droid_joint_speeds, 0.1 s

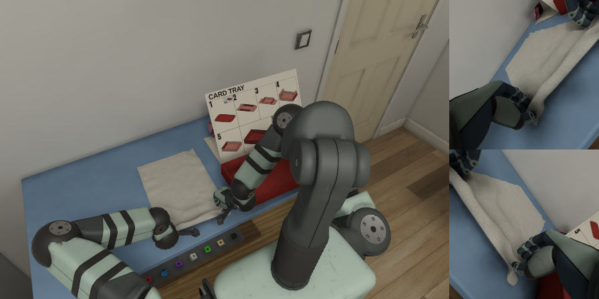R joints 117 4 40 123 48 40 16, 454 -67 14, 9 0 -100, 99 9 9, 17, tips 12 25 104, 17 54 105, 4 54 105, -11 54 102. L joints 102 36 57 127 55 49 -12, 452 135 13, 9 -1 -100, -99 9 -9, 13, tips 13 -27 104, 18 -53 105, 4 -53 105, -11 -53 102. Torso joints 765. Base. Camera -87 206 911, 62 -33 -71, -47 -88 0

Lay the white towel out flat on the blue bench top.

[0.00, 0.00, 0.00, 0.00, 0.00, 0.00, 0.00, 0.62, 0.002, -0.018, -0.003, 0.001, 0.016, -0.002, 0.000, 0.000, 0.000, 0.000, 0.014, 0.000, 0.01, 0.00, 0.00, 0.02, 0.02, 0.00, 0.03, 0.65, 0.002, 0.024, 0.001, 0.000, -0.014, 0.000, 0.000, -0.013, 0.003, 0.000, -0.017, 0.000, 0.000, 0.000, 0.000, 0.00]
